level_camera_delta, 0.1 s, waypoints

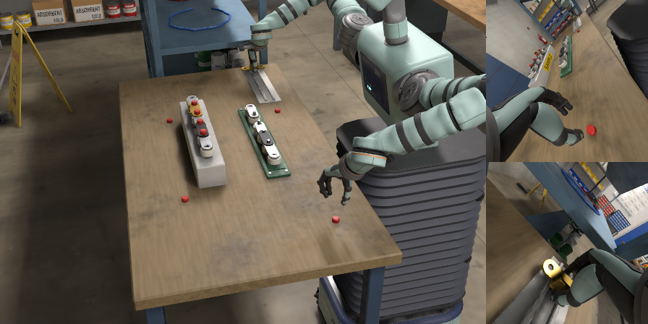R 1 912 2142, 0 100 2, -21 -2 98, 22, tips 13 15 105, 13 62 105, 5 37 59. L 192 862 1197, 0 100 0, 67 0 -74, 37, tips 13 -15 104, 20 -64 105, 5 -63 105. Base. Camera 936, -2 53 85, 100 4 0

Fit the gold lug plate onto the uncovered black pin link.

R499484482501502500486t500508499i501493499m500500497 L500500500500499500501t500500500i500501500m500500500 B500500500
